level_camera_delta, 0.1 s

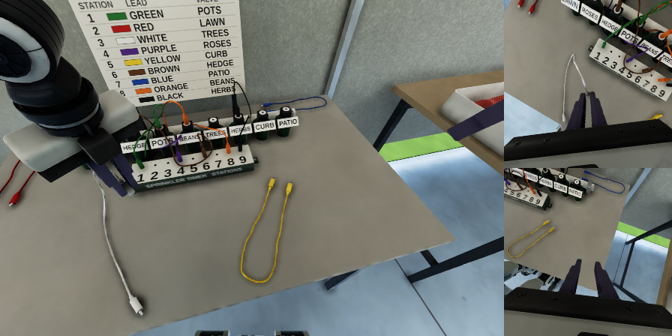R 368 223 278, -15 94 31, 90 0 43, 32. L -236 312 222, -14 98 11, 61 0 79, 11. Base. Head 0 50. Camera 491, 0 76 64, 100 0 0

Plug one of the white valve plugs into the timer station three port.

R500500500500500500500 L501491532515522514489 B500500500 E501500
